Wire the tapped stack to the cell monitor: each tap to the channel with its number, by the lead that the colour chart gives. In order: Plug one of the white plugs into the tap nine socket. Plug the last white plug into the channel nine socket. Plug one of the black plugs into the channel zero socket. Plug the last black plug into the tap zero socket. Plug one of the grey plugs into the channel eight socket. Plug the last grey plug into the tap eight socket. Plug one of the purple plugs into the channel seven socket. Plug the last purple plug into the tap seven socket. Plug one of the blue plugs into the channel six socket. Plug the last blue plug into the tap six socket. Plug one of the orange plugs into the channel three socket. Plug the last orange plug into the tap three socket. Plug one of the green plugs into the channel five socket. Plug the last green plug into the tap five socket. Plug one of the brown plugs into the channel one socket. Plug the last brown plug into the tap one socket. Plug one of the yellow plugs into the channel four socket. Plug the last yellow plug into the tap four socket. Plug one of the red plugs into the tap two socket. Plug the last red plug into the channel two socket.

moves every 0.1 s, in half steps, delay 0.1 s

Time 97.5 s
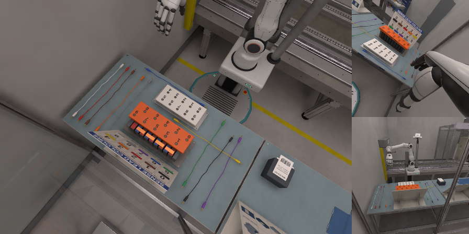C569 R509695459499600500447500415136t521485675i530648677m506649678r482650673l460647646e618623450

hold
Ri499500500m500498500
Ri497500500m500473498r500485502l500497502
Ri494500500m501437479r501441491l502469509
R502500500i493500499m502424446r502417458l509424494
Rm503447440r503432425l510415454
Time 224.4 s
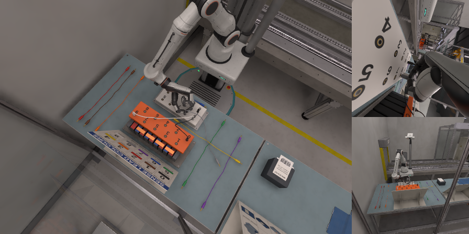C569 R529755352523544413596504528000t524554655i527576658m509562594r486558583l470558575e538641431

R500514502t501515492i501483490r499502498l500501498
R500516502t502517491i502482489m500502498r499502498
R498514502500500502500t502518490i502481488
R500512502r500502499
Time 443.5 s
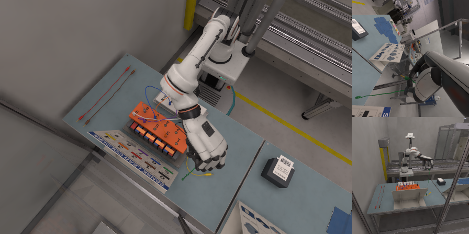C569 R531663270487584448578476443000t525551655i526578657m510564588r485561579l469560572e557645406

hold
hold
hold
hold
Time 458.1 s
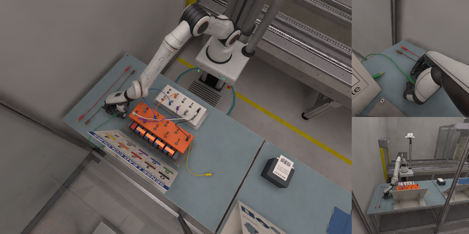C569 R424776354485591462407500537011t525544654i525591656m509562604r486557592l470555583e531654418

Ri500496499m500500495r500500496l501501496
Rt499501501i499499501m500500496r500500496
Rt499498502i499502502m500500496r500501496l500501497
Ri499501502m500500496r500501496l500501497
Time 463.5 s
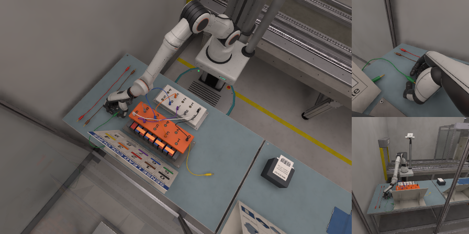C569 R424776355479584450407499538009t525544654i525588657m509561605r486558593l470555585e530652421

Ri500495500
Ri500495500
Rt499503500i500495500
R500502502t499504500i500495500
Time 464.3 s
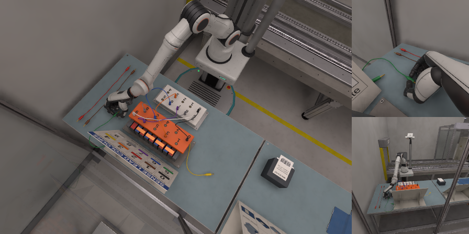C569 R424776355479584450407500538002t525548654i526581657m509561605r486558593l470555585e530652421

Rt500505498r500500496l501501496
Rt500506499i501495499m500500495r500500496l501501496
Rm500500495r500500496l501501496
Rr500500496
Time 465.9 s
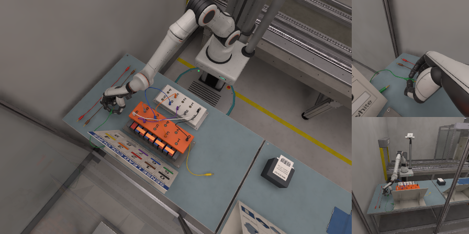C569 R422754353471578445409496541000t525550655i526578657m509563594r486560583l470558576e538644426

R498382488474528512500t501504499i501496498
R502384484466540510500t501505498m500500499l500500499
R508384480460546507500i501495497m500501497r499501498l500501498
R516382474458546505500t501506498m500501496r499501497
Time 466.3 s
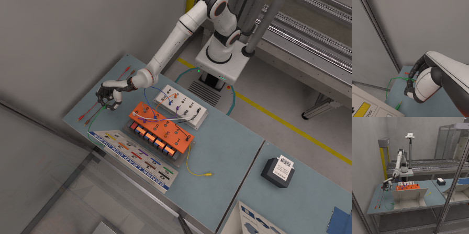C569 R421731350453564439421500561000t525550655i526578657m509563594r486560583l469558575e545638427

R526386468458544503500t501506497i501494496l500501498
R535390458456544501500t501507497m500500498r500501498
R543398453456540497500r500501498
R547400449454538495500l501501499
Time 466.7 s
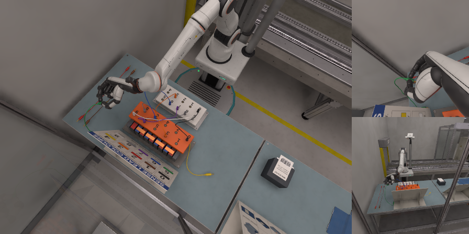C569 R426706343432543440444522580000t525551655i526578657m509564590r486561580l469559573e554635426

R547408451454536491500
R543416453456534489500
R531424462464526494500
R518428474474516498500
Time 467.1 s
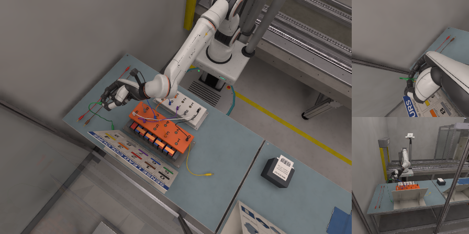C569 R435686333419529449467551579000t525551655i526578657m509564589r486561580l469560572e558635422

R504430490482508502500
R496434504488502504500
R490452518492502504500
R486466530494502504500t502506497i501494497
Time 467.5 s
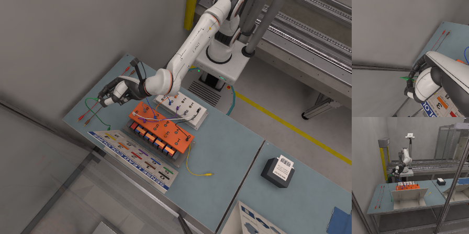C569 R435672332416522450472560574000t525551655i526578657m509564589r486561580l469560572e559635421

R483484542498504502500t501505498i500495498
R483494552500506500500t501503499i500497499m500500501r500500501l500499501
R483500556502508500500m500499503r500499502l501499502
R481500556502508500500m500499504r500499503l501498503
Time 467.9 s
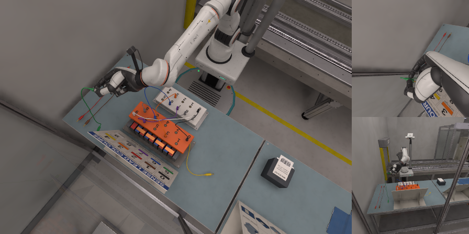C569 R432669341414520453474561575000t525550655i526578657m509564590r486561580l469559573e560633426

R477502550502508500500i501497498r500499503
R475506540502508498500
R474512526502508498500
R474520512m500500502l501500501
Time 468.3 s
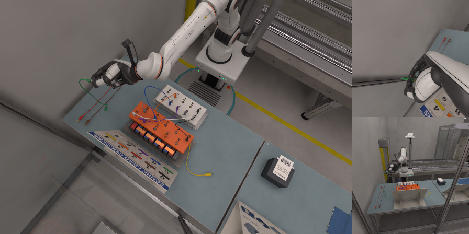C569 R426670351412521458478560577000t526550655i526578657m509563593r486560583l469558575e559632428

R478534502502504498500
R484540500504504496500
R496544506506502496500
R508544518508500494500
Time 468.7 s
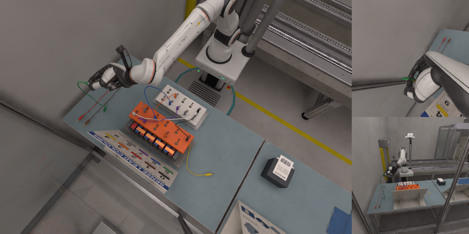C569 R422678351411525461482559579000t526550655i526578657m509562595r486560584l470558576e555635425

R524544532508500492500
R535544546510500490500t500504498i500496498m500500499
R549550561512502490500
R559554571514502488500r500500499l500500499
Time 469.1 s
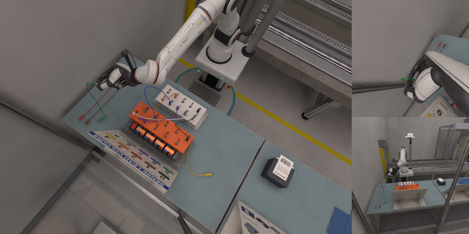C569 R429691361413534464486553584000t525550655i526578657m510563594r486560584l470558576e559631430

R565556573514500486500t501505498i501495498m500501498r500500498l500501499
R569558575514500486500i501495497m500501497r500501497l500501498
R569560575516500486500t501506497i501494496m500501496l500501498
R571564575516502484500r500501498l500501498
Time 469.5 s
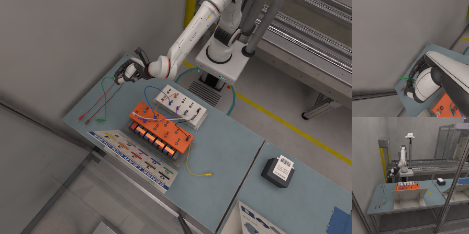C569 R442703375416543466489546588000t525550655i526578657m510564592r486560582l469558574e565627437

R573570577516502484500t501507497r499501498
R575576579518500484500
R571582581520500482500m500500499
R567590581520502482500
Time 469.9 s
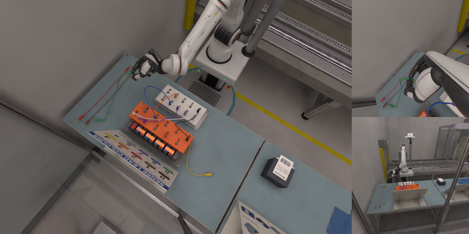C569 R458719391422556472492536593000t525550655i526578657m510564590r485561580l468559573e572624444

R559598577522504480500
R553604571524504478500
R539604559524504478500
R529604550522504478500
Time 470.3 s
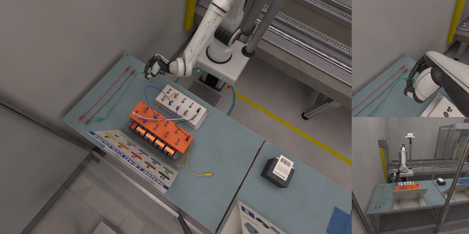C569 R471742408430570483498522598000t525551655i526578657m510564589r485561580l468559573e572624444

R519602538522504480500
R514594526520502482500
R508582514516502486500
R504572508512502488500
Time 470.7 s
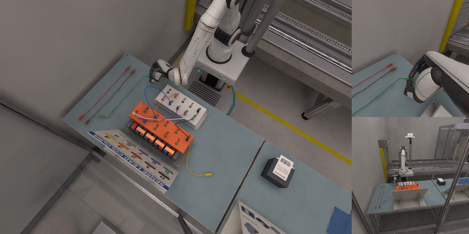C569 R475766416441581497502505600000t525550655i526578657m510564589r485561580l468559573e558632429

R502558502508500490500
R500542498506500492500
R500522498
Rt501506497i501494497l501500499
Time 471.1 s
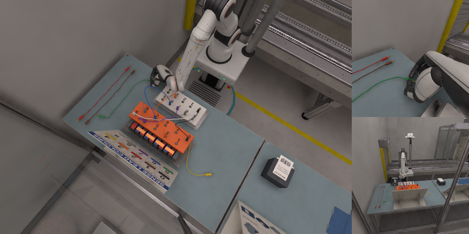C569 R476776416445584502502499600000t526551655i526578656m510564589r485561580l468559573e551638422

Rt501505498i501495498
hold
Rt500504498i501496498
Rt500501499i500498499
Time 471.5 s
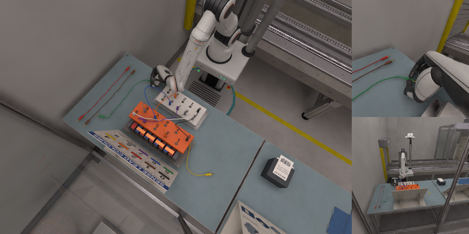C569 R476776416445584501502500600000t526551655i526578657m510564589r485561580l469559572e551638422

Rt500499500i500501500l500500501
Rt500498500
Rt500498500i500503500
Rt500497500i499503500
